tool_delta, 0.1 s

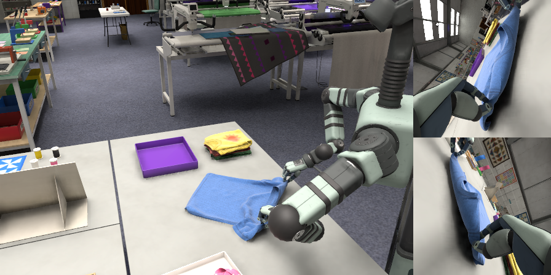R 323 845 1295, -33 93 16, -94 -30 -18, 0, tips 13 32 103, 14 44 104, 6 38 53, -8 36 47. L 184 846 1012, -34 93 16, 50 32 -80, 0, tips 14 -32 103, 14 -45 104, 6 -37 53, -8 -36 47. Base. Camera 893, -1 44 90, 100 3 0

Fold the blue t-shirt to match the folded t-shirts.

R512483509500500500500t502511496i502490496m500500500 L511518508t500489496i502511495m500500500r500500500 B500500500
